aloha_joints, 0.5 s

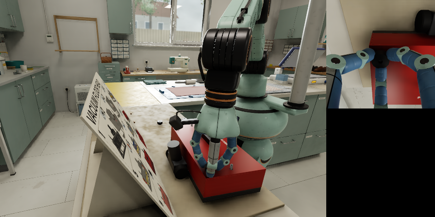R joints -41 51 63 -4 62 167, 480 429 102, 0 0 -100, -56 -83 0, 20, tips 0 -18 147, 16 9 146, -15 9 146. Torso joints 311. Base. Camera 690 705 353, -30 -90 -33, -95 31 2
[-0.724, 0.894, 1.097, -0.068, 1.081, 2.922, 0.14, 0.000, -0.018, 0.147, 0.016, 0.009, 0.146, -0.015, 0.009, 0.146, 0.311, 0.000, 0.000, 0.000]

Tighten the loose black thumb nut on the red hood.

[-0.724, 0.897, 1.091, -0.067, 1.087, 2.620, 0.27, 0.000, -0.027, 0.147, 0.023, 0.014, 0.146, -0.023, 0.013, 0.146, 0.311, 0.000, 0.000, 0.000]
